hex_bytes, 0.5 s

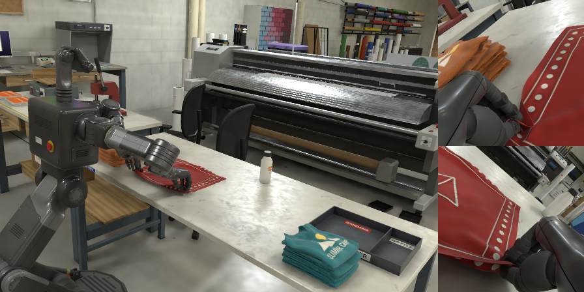R -124 749 1641, 21 95 24, 62 -32 71, 0, tips 16 40 124, 22 51 126, 4 49 126, -13 47 122, -27 49 109. L -366 748 1847, 21 95 24, 16 21 -96, 0, tips 12 -40 124, 21 -49 125, 3 -51 126, -13 -47 122, -28 -49 109. Base. Camera 778, 2 31 95, 100 -6 0

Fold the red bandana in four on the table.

7FF7E37E9800800800FFF8008008008008008008008008008008008008008008007EC8107E8804806800FFF8008008008008008008008008008008008008008008007FE8017FE
